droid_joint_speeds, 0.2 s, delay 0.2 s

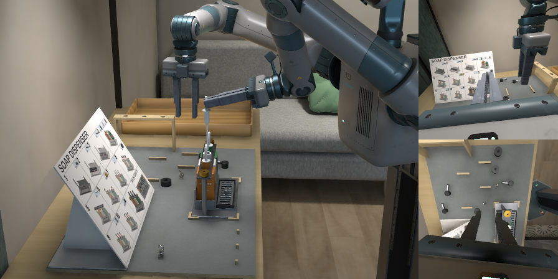R joints 113 59 -101 116 -76 92 -3, 518 -331 1068, 0 0 -100, -87 50 0, 40. L joints 132 -16 -115 133 -140 92 -33, 491 -177 1147, 90 -35 -26, -35 -93 2, 7. Torso joints 702. Base. Camera 932 1351 1661, -26 -89 -37, -96 28 -1

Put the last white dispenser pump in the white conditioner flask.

[0.01, 0.01, 0.00, 0.01, 0.01, 0.01, 0.01, 0.69, -0.39, -0.16, -0.25, -0.06, -0.25, 0.27, 0.09, 1.00, -0.003, 0.000, 0.000, 0.00]
